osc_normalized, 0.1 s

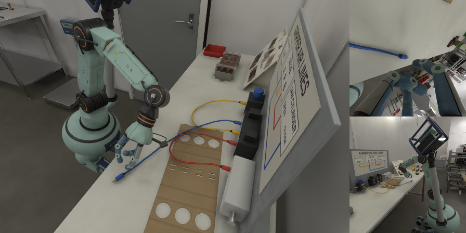R 383 -267 68, -20 -64 -75, -21 -71 67, 31, tips 0 28 102, 18 10 147, -18 10 147. Base. Camera 678 -542 618, -29 68 -67, 92 40 1

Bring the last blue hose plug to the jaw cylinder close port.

[-0.019, -0.030, -0.067, -0.003, -0.010, -0.037, 0.57, 0.000, 0.000, 0.000, 0.000, 0.000, 0.000, 0.000, 0.000, 0.000, 0.000, 0.000, 0.000]
